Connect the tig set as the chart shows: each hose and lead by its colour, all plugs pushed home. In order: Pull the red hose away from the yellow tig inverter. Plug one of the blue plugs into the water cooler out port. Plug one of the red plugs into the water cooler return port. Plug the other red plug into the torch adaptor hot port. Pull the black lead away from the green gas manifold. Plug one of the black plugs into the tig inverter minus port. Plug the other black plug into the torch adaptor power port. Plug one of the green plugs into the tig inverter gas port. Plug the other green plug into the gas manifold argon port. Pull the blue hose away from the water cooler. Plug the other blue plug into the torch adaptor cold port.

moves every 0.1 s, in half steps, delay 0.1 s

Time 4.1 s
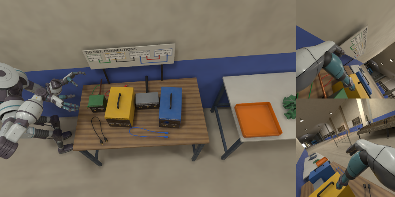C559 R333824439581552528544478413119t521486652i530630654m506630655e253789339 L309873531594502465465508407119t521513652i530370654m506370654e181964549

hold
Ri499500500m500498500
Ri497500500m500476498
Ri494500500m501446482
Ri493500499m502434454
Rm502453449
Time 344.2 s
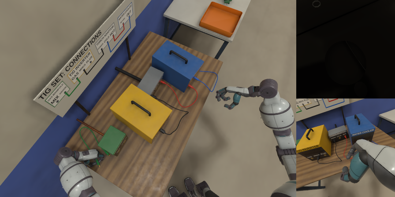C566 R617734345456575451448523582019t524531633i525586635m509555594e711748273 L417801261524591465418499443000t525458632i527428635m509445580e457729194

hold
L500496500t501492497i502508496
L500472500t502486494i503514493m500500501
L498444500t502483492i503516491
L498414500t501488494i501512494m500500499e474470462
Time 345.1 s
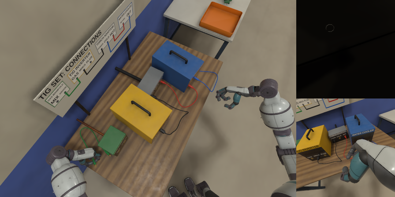C566 R617733345456575451448523582019t524531633i525586635m509555594e711748273 L417780261522591466419498442000t524457633i527429635m509444578e449720183

L496406496506486502500t503483491i502516490
L496410494506484504500t503481490i502518489
L498414494506482504500
L500416494504478504500t504480489i499518490
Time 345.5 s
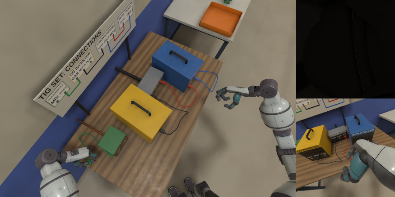C566 R617734345456575451448523582019t524531633i525586635m509555594e711748273 L416762261523593471423499436000t524457633i532430635m509444579e445713173

L500418496504476504500
L500420496504474504500
L500422496504470504500
L502426498504468504500
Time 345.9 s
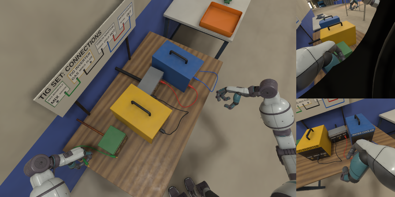C566 R617734345456575451448523582019t524531633i525586635m509555594e711748273 L416743260523595478436497423000t524457633i528430635m509444579e443707163

L504426498504466504500
L506428500502464504500e495458444
L506428500500462504500e496466452
L506428504500462502500
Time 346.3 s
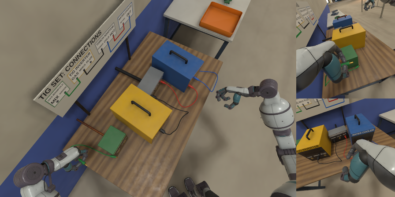C566 R617734345456575451448523582019t524531633i525586635m509555594e711748273 L417727260524596485457496410000t524457633i528430635m509444579e441700151

L508430506500462498500
L508426508502462498500
L508428510502462496500
L510430510500462494500
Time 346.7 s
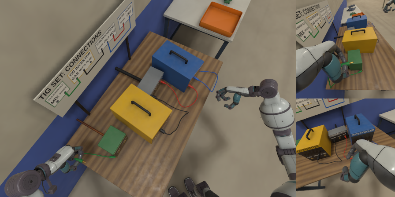C566 R617734345456575451448523582019t524531633i525586635m509555594e711748273 L418712261527596491484496401000t524457633i528430635m509444579e441693144

L512428512500462494500
L512426512500462494500
L512426514502464494500
L512422514502464492500t505480489
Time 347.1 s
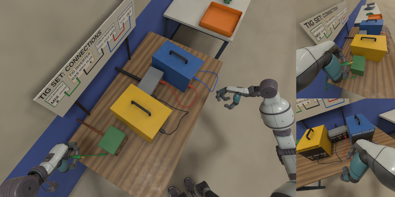C566 R617734345456575451448523582019t524531633i525586635m509555594e711748273 L421697264532595499512495401000t524457633i528430635m509444579e440686140

L514420514502462492500
L514418514504462492500
L516416514504464490500
L518414512504464488500
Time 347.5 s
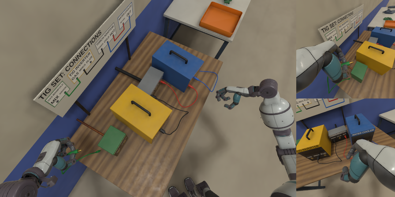C566 R617734345456575451448523582019t524531633i525586635m509555594e711748273 L424679268536593510538495408000t525457633i528430635m509444579e439680140

L520414514506464488500
L522414514508464488500
L524416514508466488500
L526424512510468488500
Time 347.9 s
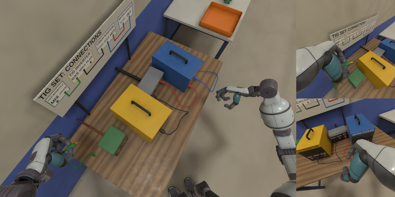C566 R617734345457575451448523582019t524531633i525586635m509555594e711748273 L428661271540588524561494421000t525457633i528430635m509444579e438678144

L528434512512470488500
L528448510512472486500
L528462510512474486500
L528482510514476488500
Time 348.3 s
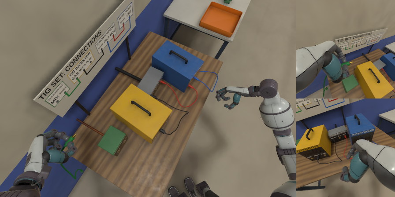C566 R617734345457575451448523582019t524531633i525586635m509555594e711748273 L434647275541582540576493436000t525457633i528430635m509444579e437677149

L528494508514478490500
L526500506512480490500
L522500506512482490500
L520502506512486492500
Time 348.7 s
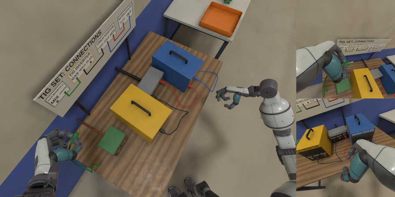C566 R617734345456575451448523582019t524531633i525586635m509555594e711748273 L439644277539574554586492449000t525457633i528430635m509444579e437676145

L518502506512488492500
L516500504510490494500
L514500502508492496500e504492482
L512500502506494496500e504490484
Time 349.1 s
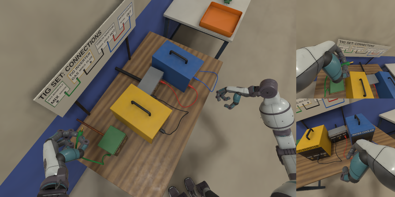C566 R617734345456575451448523582019t524531633i525586635m509555594e711748273 L443644279537567564590491457000t525457633i528430635m509444579e438675140

L510500502504496496500
L506500502504496498500
hold
hold
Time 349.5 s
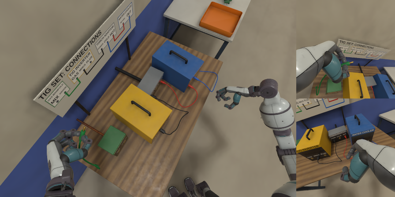C566 R617734345456575451448523582019t524531633i525586635m509555594e711748273 L445644279536564568591491460000t525457633i528430635m509444579e439674138

hold
hold
hold
hold
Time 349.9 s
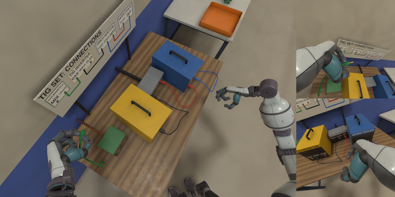C566 R617734345456575451448523582019t524531633i525586635m509555594e711748273 L445644279536564568591491460000t525457633i528430635m509444579e439674137

hold
hold
hold
hold
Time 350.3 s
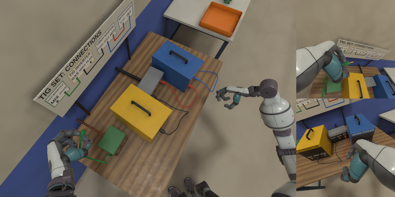C566 R617734345456575451448523582019t524531633i525586635m509555594e711748273 L445644279536564568591491460000t525457633i528430635m509444579e439674137

hold
hold
hold
hold
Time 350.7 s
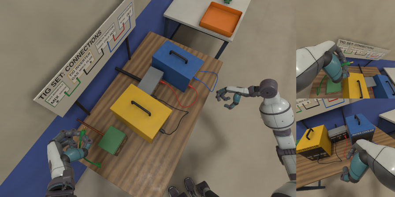C566 R617734345456575451448523582019t524531633i525586635m509555594e711748273 L445644279536564568591491460000t525457633i528430635m509444579e439674137

hold
hold
hold
hold
